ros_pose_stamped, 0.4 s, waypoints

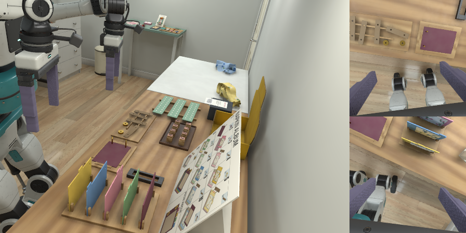R 315 -307 260, 0 0 -100, 0 -100 0, 128. L 440 4 248, 0 0 -100, 0 -100 0, 128. Base. Camera 572 -923 620, 11 88 -47, 99 -5 14
right_pose: {position: {x: 0.3155, y: -0.3071, z: 0.2601}, orientation: {x: 1.000, y: -0.001, z: 0.001, w: 0.000}}
right_gripper: {position: 0.1280}
left_pose: {position: {x: 0.4404, y: 0.0042, z: 0.2480}, orientation: {x: 1.000, y: 0.000, z: 0.001, w: 0.000}}
left_gripper: {position: 0.1280}
base: {forward: 0.0000, left: 0.0000, turn_left: 0.000}

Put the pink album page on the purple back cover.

right_pose: {position: {x: 0.3156, y: -0.3072, z: 0.2599}, orientation: {x: 1.000, y: -0.001, z: 0.000, w: 0.000}}
left_pose: {position: {x: 0.4403, y: 0.0046, z: 0.2480}, orientation: {x: 1.000, y: 0.000, z: 0.000, w: 0.000}}
base: {forward: 0.0730, left: 0.0025, turn_left: 0.075}
